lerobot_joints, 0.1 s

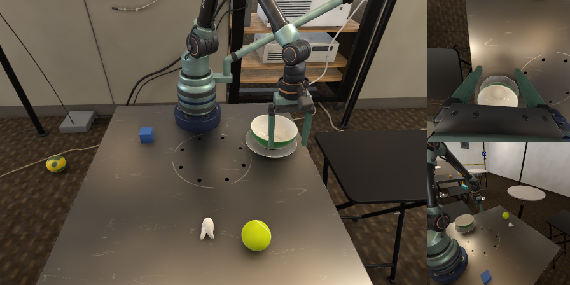R joints -38 13 118 42 -138, 308 243 130, 10 8 -99, -5 -100 -8, 75. Camera 831 25 570, -77 3 -64, 4 100 0
{"j1.pos": -38.3, "j2.pos": 12.8, "j3.pos": 118.3, "j4.pos": 41.9, "j5.pos": -138.5, "grip.pos": 94}

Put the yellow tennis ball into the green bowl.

{"j1.pos": -31.0, "j2.pos": 12.5, "j3.pos": 122.0, "j4.pos": 30.0, "j5.pos": -146.2, "grip.pos": 94}
